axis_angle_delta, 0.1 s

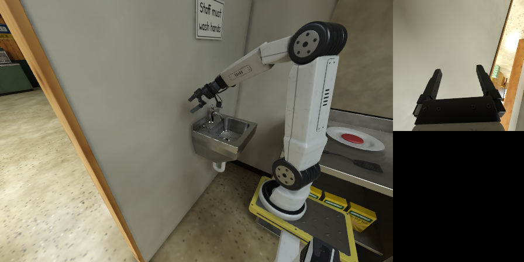R 582 -125 404, 69 29 -66, -66 62 -42, 68. Camera 163 407 660, 51 -69 -51, -81 -59 0

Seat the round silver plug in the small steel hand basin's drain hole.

position: 0.9 -4.3 -3.1; rotation: -0.74 0.14 0.66 13.6
